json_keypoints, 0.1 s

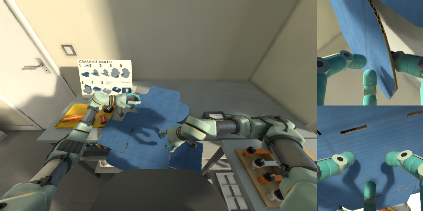R 409 -41 887, 31 38 -87, -63 77 11, 45, tips 0 -31 147, 26 15 147, -26 15 147. L 654 129 950, 34 -88 -34, -5 35 -94, 18, tips 0 22 143, 12 -7 140, -12 -7 140. Base. Head 0 42. Camera 110 0 1408, 74 0 -67, 0 -100 0
{"right": {"points": [371.7, -86.8, 991.6, 429.5, -66.4, 883.5, 388.3, -16.5, 890.4], "thumb": [0.0, -30.9, 146.8], "index": [26.4, 15.1, 146.7], "middle": [-26.4, 15.1, 146.6]}, "left": {"points": [614.1, 234.0, 990.8, 653.4, 135.2, 932.1, 655.3, 122.2, 967.5], "thumb": [0.0, 22.1, 143.0], "index": [12.2, -7.0, 140.1], "middle": [-12.3, -7.4, 140.0]}, "base": [0.0, 0.0, 0.000], "head": [-0.001, 0.733]}

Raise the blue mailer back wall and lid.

{"right": {"points": [372.0, -69.5, 992.2, 440.4, -55.8, 888.0, 382.3, -12.9, 880.8], "thumb": [0.0, -34.9, 146.8], "index": [30.4, 17.1, 146.7], "middle": [-30.4, 17.1, 146.6]}, "left": {"points": [615.2, 230.7, 988.4, 653.5, 135.0, 921.8, 658.2, 117.2, 970.1], "thumb": [0.0, 26.1, 146.0], "index": [18.2, -10.0, 145.1], "middle": [-18.3, -10.4, 145.0]}}
